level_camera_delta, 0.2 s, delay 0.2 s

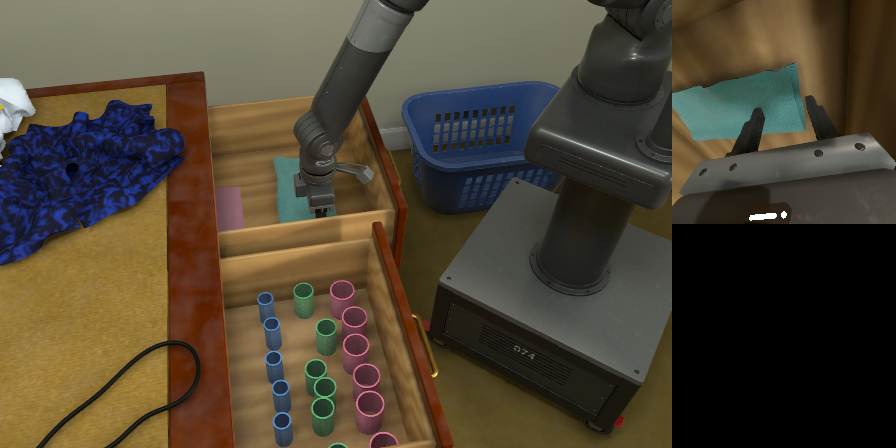R -37 926 899, -3 99 10, 18 10 -98, 60. Camera 977, 0 73 69, 100 0 0

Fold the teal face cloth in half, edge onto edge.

R501529495500500501476
